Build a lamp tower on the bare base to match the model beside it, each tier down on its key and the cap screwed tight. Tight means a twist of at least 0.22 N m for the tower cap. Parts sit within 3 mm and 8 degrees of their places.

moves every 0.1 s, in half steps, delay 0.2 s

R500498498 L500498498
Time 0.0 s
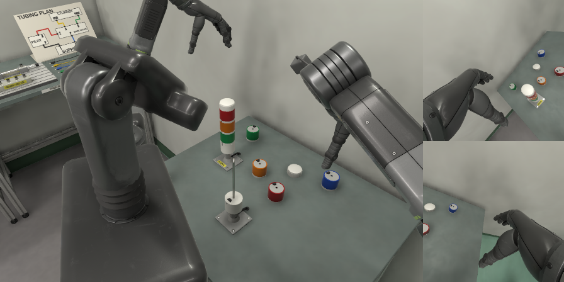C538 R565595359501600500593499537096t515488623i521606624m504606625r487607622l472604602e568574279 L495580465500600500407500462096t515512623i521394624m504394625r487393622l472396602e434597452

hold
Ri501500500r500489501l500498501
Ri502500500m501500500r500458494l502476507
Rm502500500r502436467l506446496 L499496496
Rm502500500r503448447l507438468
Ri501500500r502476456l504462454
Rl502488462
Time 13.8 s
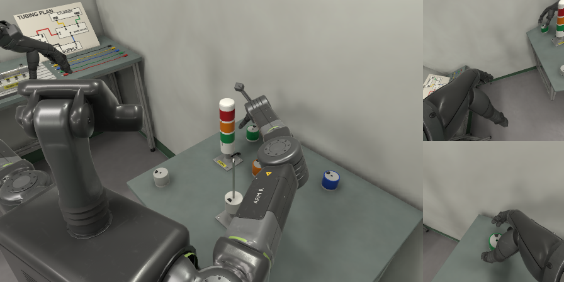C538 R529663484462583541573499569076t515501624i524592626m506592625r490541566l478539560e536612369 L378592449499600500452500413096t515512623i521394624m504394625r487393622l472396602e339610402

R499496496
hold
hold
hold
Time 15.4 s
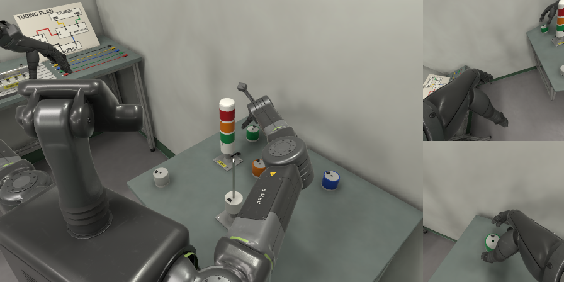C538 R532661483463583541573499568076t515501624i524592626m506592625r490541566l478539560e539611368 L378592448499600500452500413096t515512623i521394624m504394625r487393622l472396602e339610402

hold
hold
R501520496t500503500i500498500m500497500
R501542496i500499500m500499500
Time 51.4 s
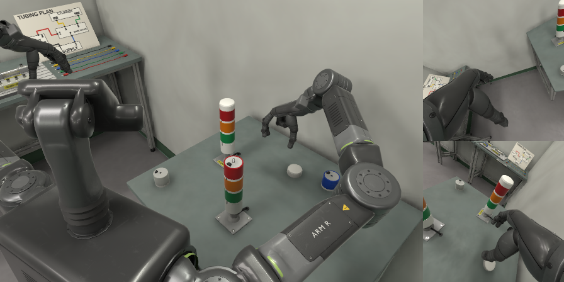C538 R548641427489599491433499574070t515504625i524589625m507589625r490540566l479539560e568609341 L378592449499600500452500413096t515512623i521394624m504394625r487393622l472396602e338609401

R543594528510532488500e509534486
R536590523508530488500e510530488 Le503502503
R528580518508526490500e506528491
R519566512507520492500
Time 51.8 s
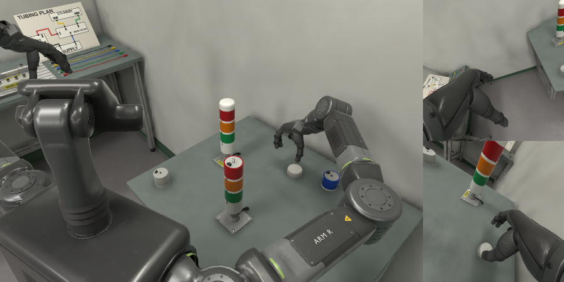C538 R557660434496600498451500587070t515504625i524589625m507589625r490540566l479539560e570616339 L378592449499600500452500413096t515512623i521394624m504394625r487393622l472396602e338609401

R512544508505514493500
R504526501501508496500
hold
hold
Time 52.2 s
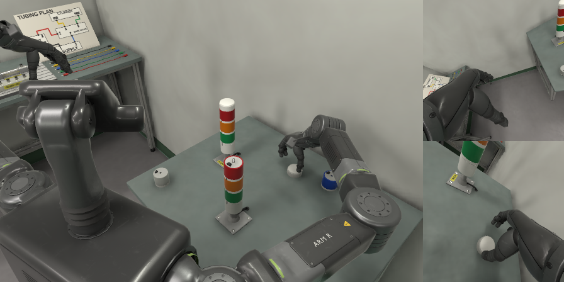C538 R560671436500600501460500592070t515504625i524589625m507589625r490540566l479539560e570620338 L378592449499600500452500413096t515512623i521394624m504394625r487393622l472396602e338609401

hold
hold
R512486489
R521478481
R521488481
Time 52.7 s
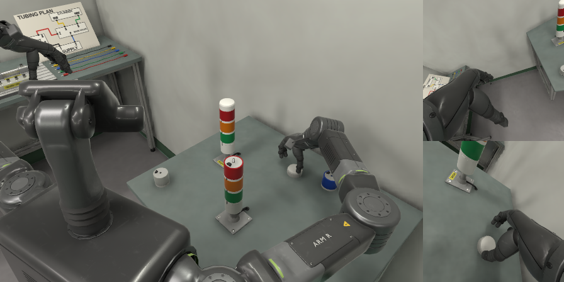C538 R561670436500600501460500592070t515504625i524589625m507589625r490540566l479539560e570619338 L378592449499600500452500413096t515512623i521394624m504394625r487393622l472396602e338609401

R514510487
R507514492
hold
hold
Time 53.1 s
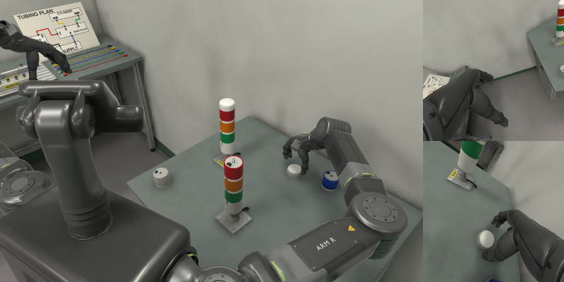C538 R564670433500600501460499592070t515504625i524589625m507589625r490540566l479539560e572620335 L378592449499600500452500413096t515512623i521394624m504394625r487393622l472396602e338609401

hold
R501516496t500501500i500499500m500499500
R503532495t500503500i500497500m500498500
R503534495t500501500
R502522498t500506500i500495500m500495500
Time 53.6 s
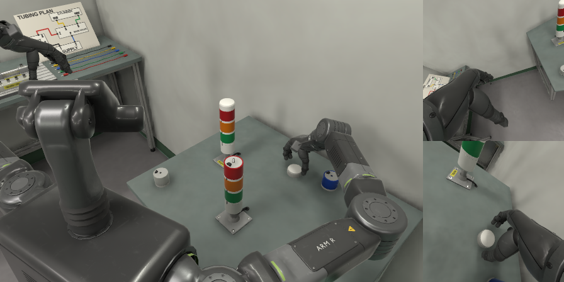C538 R564672433500600501460500592070t515504625i524589625m507589625r490540566l479539560e572622335 L378592449499600500452500413096t515512623i521394624m504394625r487393622l472396602e338609401

R500510498t500511500i500490500m500490500
R500502498i500488500m500488500
Rt500510500i500488500m500488500
Rt500509500i500495500m500495500
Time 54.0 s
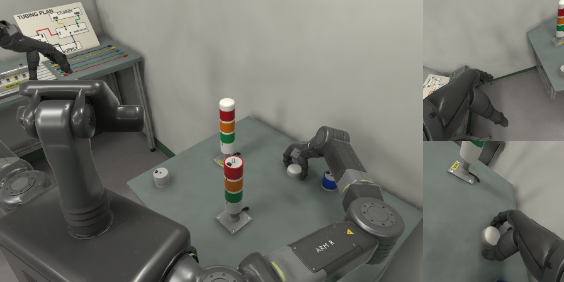C538 R564677433500600501461499592053t515512625i524581625m507581625r490540566l479539560e571623335 L378592449499600500452500413096t515512623i521394624m504394625r487393622l472396602e338609401

Rt500500499i499500500m499500500
Rt500505499i499499500m500499499r500500499l500500499
R502496498t501508498i499496499m500496498r500500497l501500497
R502492498t501511499i500495499m500495499
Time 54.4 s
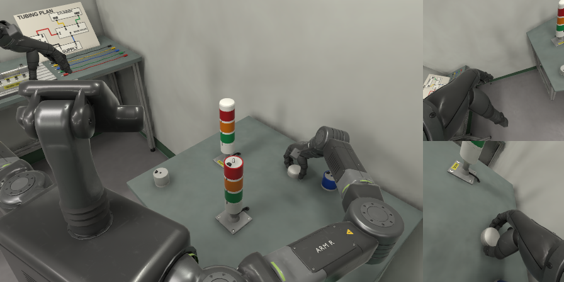C538 R564677433500600501460499592046t515515625i524576626m506576626r490540566l479539560e571623335 L378592449499600500452500413096t515512623i521394624m504394625r487393622l472396602e338609401

R502482498t500512499i500493499m500493499r500500497
R500470498502496500500r500500497l501500497
R499454496502494500500e500476502
R497438495500490500500r500500497e502468502 Le503504505
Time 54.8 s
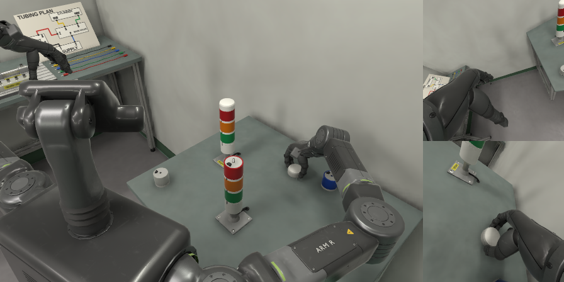C538 R564675433500600501460499592044t515516624i524575625m506575625r490540562l479539557e572622335 L378592449499600500452500413096t515512623i521394624m504394625r487393622l472396602e338609401

R492416490500488500500t501512498r500500497l500500498e502460502
R487404486500484500500e502460500 Le506506507
R480392482500484502500e501454496
R472398473498484500500r499501499l500501499e503456493
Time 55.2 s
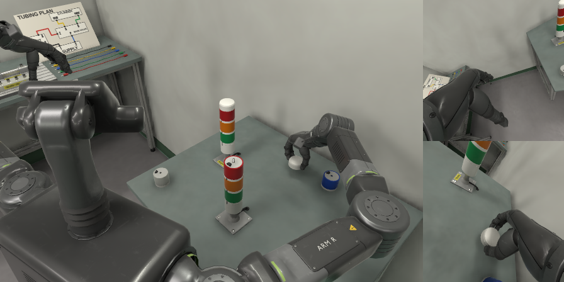C538 R563662432500600501454499589043t515516624i524574625m506575625r491540559l479539554e572615335 L378592449499600500452500412096t515512623i521394624m504394625r487393622l472396602e338610401

R464402467500484500500e504458489
R459404462500484500500e503460485
R452408455500484502500r500501499l500501499e504462481 Le500498498
R446418450498484500500
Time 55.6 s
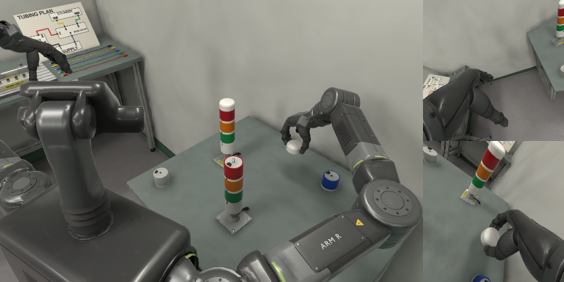C538 R557641427500600501444499583043t515516624i524574625m506575625r490540558l479540552e573606332 L378592449499600500452500412096t515512623i521394624m504394625r487393622l472396602e338610401

R442428447498482500500
R437432444500484500500r500501499l500501499
R432440439500484502500
R427448436500484502500e505476476
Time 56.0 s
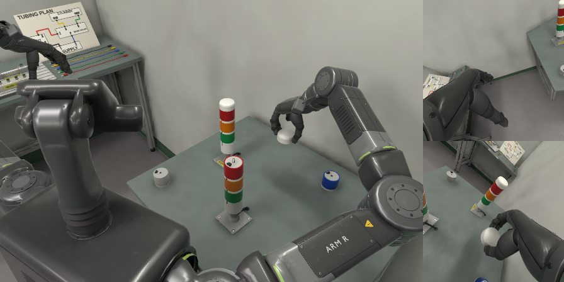C538 R545625417500600501434499576043t515516624i524574625m506575625r490541557l478541552e574600328 L378592449499600500452500412096t515512623i521394624m504394625r487393622l472396602e338610401

R424460432498482500500r500502499e504478479
R425470434498484500500e504482481
R427480438498484502500e503490483
R435488442500486502500
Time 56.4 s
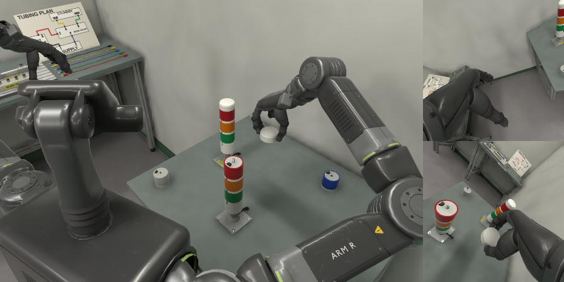C538 R530616405500600501426499567043t515516624i524574625m506575625r490543556l478542551e575596323 L378592449499600500452500413096t515512623i521394624m504394625r487393622l472396602e339610402

R449492454500490500500
R466496466498494500500
R482496481498496502500
hold
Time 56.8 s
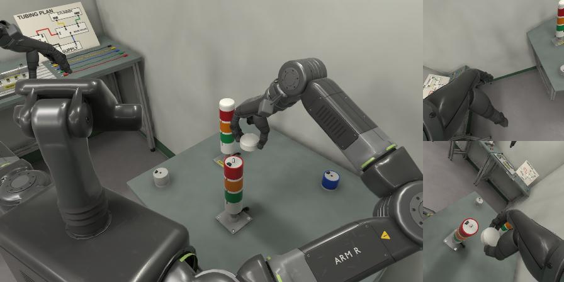C538 R518614394500600501421499561043t515516624i524574625m506575625r490543555l478542551e576595321 L378592448499600500452500413096t515512623i521394624m504394625r487393622l472396602e338610401

hold
hold
Rt502512498i499494499
R499498494
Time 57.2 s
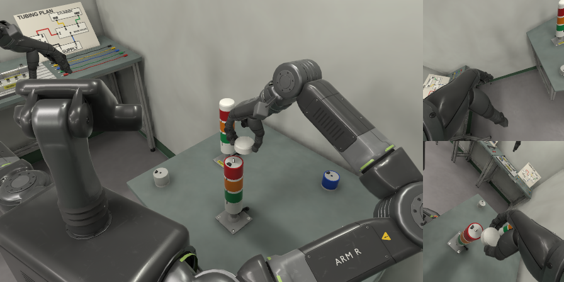C538 R516614393499600501420499560043t515516624i524574625m506575625r490543555l478542551e576595321 L378592449499600500452500413096t515512623i521394624m504394625r487393622l472396602e338610401

R484500481
R469500468
R464502467
R472504473
